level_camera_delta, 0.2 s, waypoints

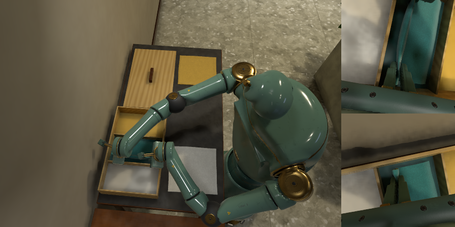R -249 1130 449, -29 93 22, 9 -21 97, 4. L -90 1130 433, -35 91 23, 10 -21 97, 11. Base. Camera 1958, 0 86 51, 100 0 0

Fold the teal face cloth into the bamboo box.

R501500500500500500519 L500500500500500500514 B500500500
